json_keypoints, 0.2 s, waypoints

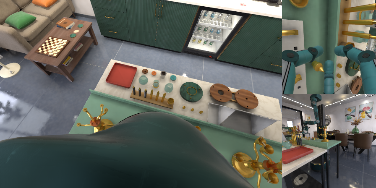R 341 -52 903, 62 18 -77, 74 -47 48, 24, tips 0 -20 153, 18 10 152, -18 10 152. Base. Camera 91 18 1719, 44 13 -89, 28 -96 0
{"arm": {"points": [266.9, -73.7, 994.8, 324.5, -41.7, 892.1, 357.1, -62.2, 913.5], "thumb": [0.0, -20.5, 152.5], "index": [17.6, 10.2, 152.3], "middle": [-17.5, 10.1, 152.1]}, "base": [0.0, 0.0, 0.000]}

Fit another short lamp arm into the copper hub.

{"arm": {"points": [263.8, -79.7, 992.9, 323.5, -49.6, 890.8, 353.8, -75.3, 910.7], "thumb": [0.0, -20.7, 152.6], "index": [17.7, 10.6, 152.4], "middle": [-17.7, 10.5, 152.3]}}
